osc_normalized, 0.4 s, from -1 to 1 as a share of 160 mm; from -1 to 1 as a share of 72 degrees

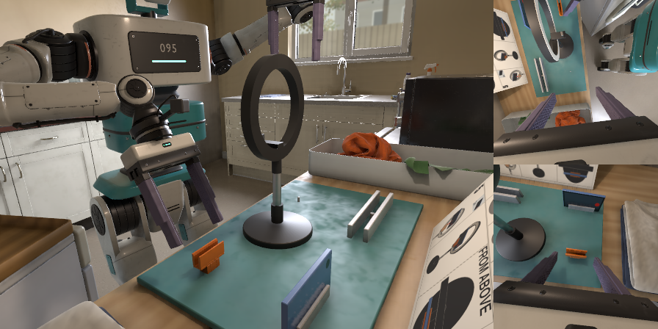R 467 -179 904, 50 7 -87, 14 -99 0, 90. L 410 184 1194, 0 0 -100, -99 -15 0, 100. Base. Camera 874 -452 1161, -68 67 -29, 71 70 -4

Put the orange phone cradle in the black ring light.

[0.016, -0.002, -0.027, 0.003, 0.001, 0.001, -0.41, 0.000, 0.000, 0.000, 0.000, 0.000, 0.000, -0.56, 0.000, 0.000, 0.000]
